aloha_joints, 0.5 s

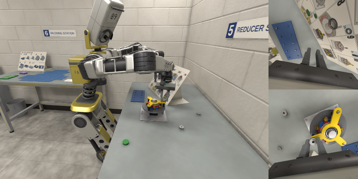R joints 103 29 -110 94 -79 76 165, 466 -113 117, 0 0 -100, -97 24 0, 24. L joints 102 38 -103 98 -81 84 119, 461 161 148, 0 0 -100, 88 -48 0, 18. Torso joints 382. Base. Camera 274 -854 485, 0 93 -38, 100 0 1
[1.787, 0.670, -1.793, 1.704, -1.416, 1.466, 2.079, 0.17, 1.806, 0.507, -1.922, 1.638, -1.377, 1.322, 2.884, 0.22, 0.382, 0.000, 0.000, 0.000]

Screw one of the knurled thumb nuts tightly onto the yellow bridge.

[1.787, 0.670, -1.793, 1.704, -1.416, 1.466, 2.079, 0.17, 1.801, 0.507, -1.916, 1.641, -1.385, 1.331, 2.774, 0.35, 0.382, 0.000, 0.000, 0.000]
